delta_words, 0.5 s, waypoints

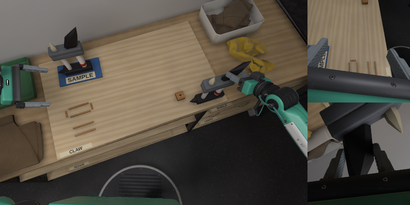R 323 748 382, -44 54 72, -89 -34 -29, 51. L -365 656 285, 76 61 21, 17 12 -98, 110. Base. Camera 1002, 0 94 33, 100 0 0

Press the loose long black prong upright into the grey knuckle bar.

R down 4 tipleft 1 open 19 L right 0 tipaway 0 B500500500
